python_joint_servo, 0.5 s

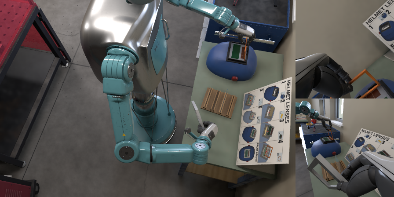R joints 12 48 -21 91 96 -67 -23, 368 -246 1083, -37 46 -81, 78 62 0, 0, tips 15 39 123, 21 52 124, 5 52 125. L joints 14 30 -24 99 6 -50 35, 526 263 1074, 29 -2 -96, -96 -3 -29, 0, tips 15 -39 124, 21 -52 126, 4 -54 125. Torso joints 565. Base. Camera 275 -651 2244, -15 38 -91, 97 24 -6
right.servo_j([0.212, 0.841, -0.360, 1.592, 1.680, -1.167, -0.406])
right.gripper.move(0.000)
right.move_thumb(0.015, 0.039, 0.123)
right.move_index(0.021, 0.052, 0.124)
right.move_middle(0.005, 0.052, 0.125)
left.servo_j([0.238, 0.531, -0.412, 1.731, 0.112, -0.877, 0.614])
left.gripper.move(0.000)
left.move_thumb(0.015, -0.039, 0.124)
left.move_index(0.021, -0.052, 0.126)
left.move_middle(0.004, -0.054, 0.125)
torso.move(0.565)
base.move(0.000, 0.000, 0.000)

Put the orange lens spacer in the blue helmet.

right.move_thumb(0.020, 0.075, 0.103)
right.move_index(0.019, 0.030, 0.113)
right.move_middle(0.005, 0.040, 0.119)
left.servo_j([0.236, 0.530, -0.410, 1.706, 0.111, -0.832, 0.611])
left.move_thumb(0.018, -0.052, 0.119)
left.move_index(0.020, -0.043, 0.122)
left.move_middle(0.004, -0.050, 0.123)
